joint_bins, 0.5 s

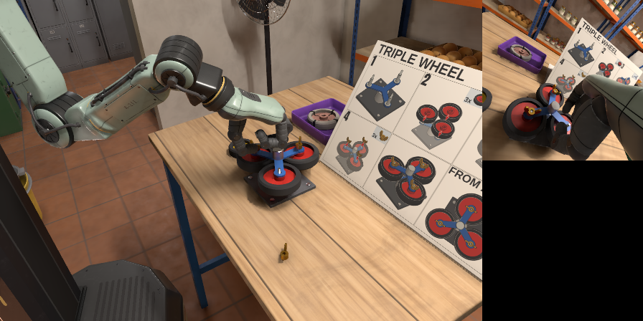R joints 31 12 109 22 -85 -29, 589 -189 952, 7 1 -100, 99 7 8, 10, tips 22 36 129, 24 77 131, 8 52 89, -13 49 79. Torso joints 705. Camera 476 -818 1377, 8 82 -57, 98 -16 -9

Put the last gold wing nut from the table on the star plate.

151 141 110 98 145 167 22 128 128 128 128 128 128 128 128 128 128 128 128 128
